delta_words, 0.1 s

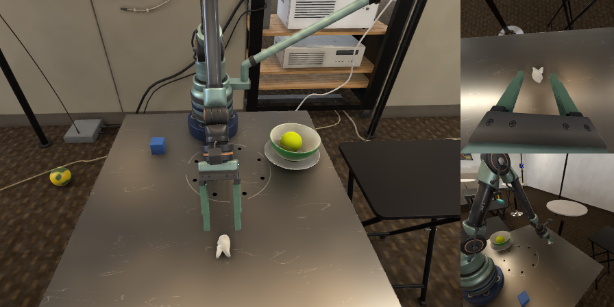R -17 502 366, 6 80 -60, -99 12 6, 55. Camera 570, 0 64 77, 100 0 0

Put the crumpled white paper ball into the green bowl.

R left 2 down 10 near 3 tipaway 0
